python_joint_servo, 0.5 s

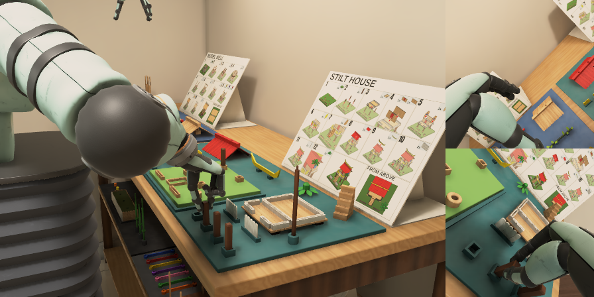R joints 30 67 -60 137 42 -89 107, 353 -218 62, 0 0 -100, 100 0 0, 1, tips 13 27 105, 13 47 106, 5 36 62. L joints -12 98 47 115 125 -99 58, 375 416 410, 0 0 -100, -100 0 0, 81, tips 13 10 103, 18 -89 104, 3 -90 105. Torso joints 302. Base. Camera 77 -902 388, 40 87 -28, 91 -41 0
right.servo_j([0.525, 1.166, -1.042, 2.390, 0.729, -1.556, 1.865])
right.gripper.move(0.001)
right.move_thumb(0.013, 0.027, 0.105)
right.move_index(0.013, 0.047, 0.106)
right.move_middle(0.005, 0.036, 0.062)
left.servo_j([-0.206, 1.712, 0.822, 2.002, 2.179, -1.720, 1.017])
left.gripper.move(0.081)
left.move_thumb(0.013, 0.010, 0.103)
left.move_index(0.018, -0.089, 0.104)
left.move_middle(0.003, -0.090, 0.105)
torso.move(0.302)
base.move(0.000, 0.000, 0.000)

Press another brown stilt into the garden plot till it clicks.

right.servo_j([0.524, 1.166, -1.042, 2.390, 0.728, -1.556, 1.866])
right.gripper.move(0.000)
right.move_thumb(0.016, 0.057, 0.090)
right.move_index(0.020, 0.016, 0.089)
right.move_middle(0.005, 0.036, 0.057)
left.servo_j([-0.206, 1.711, 0.823, 2.003, 2.179, -1.722, 1.018])
